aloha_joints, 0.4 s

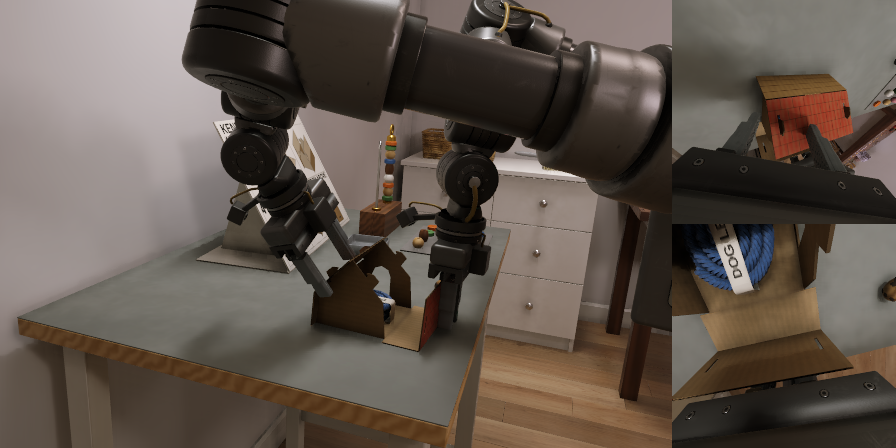R joints 112 -13 -113 111 -57 9 26, 365 52 19, 3 0 -100, 13 -99 0, 19. L joints 106 32 -112 95 -55 41 160, 504 148 86, -30 -47 -83, 8 -88 47, 65. Torso joints 617. Camera 112 774 346, 51 -82 -25, -84 -54 4
[1.841, 0.564, -1.953, 1.651, -0.965, 0.710, 2.801, 0.59, 1.953, -0.235, -1.979, 1.944, -0.994, 0.152, 0.454, 0.17, 0.617]

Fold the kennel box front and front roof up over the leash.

[1.841, 0.559, -1.957, 1.653, -0.968, 0.703, 2.802, 0.59, 1.943, -0.236, -1.984, 1.934, -0.992, 0.157, 0.444, 0.17, 0.617]
